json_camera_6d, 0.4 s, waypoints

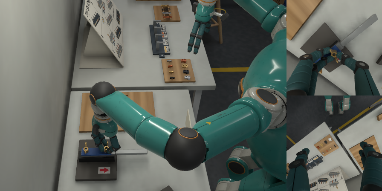R 209 -208 1276, -3 72 69, -47 60 -65, 126, tips 0 -75 146, 12 74 147, -12 74 147. L -118 166 1118, -4 72 70, 75 48 -46, 9, tips 0 14 145, 12 -16 146, -12 -7 146. Camera 971, 3 -72 -69
{"right": {"position": [0.209, -0.208, 1.276], "rotation": [0.884, 0.344, -0.317, -0.467, 0.603, -0.647], "gripper": 0.126, "thumb": [0.000, -0.075, 0.146], "index": [0.012, 0.074, 0.147], "middle": [-0.012, 0.074, 0.147]}, "left": {"position": [-0.118, 0.166, 1.118], "rotation": [0.664, -0.503, 0.553, 0.747, 0.481, -0.459], "gripper": 0.009, "thumb": [0.000, 0.014, 0.145], "index": [0.012, -0.016, 0.146], "middle": [-0.012, -0.007, 0.146]}}

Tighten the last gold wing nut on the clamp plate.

{"right": {"position": [0.209, -0.208, 1.276], "rotation": [0.883, 0.346, -0.318, -0.469, 0.602, -0.646], "gripper": 0.126, "thumb": [0.000, -0.075, 0.146], "index": [0.012, 0.074, 0.147], "middle": [-0.012, 0.074, 0.147]}, "left": {"position": [-0.118, 0.164, 1.118], "rotation": [0.665, -0.503, 0.553, 0.746, 0.482, -0.459], "gripper": 0.009, "thumb": [0.000, 0.015, 0.145], "index": [0.012, -0.017, 0.146], "middle": [-0.012, -0.008, 0.147]}}
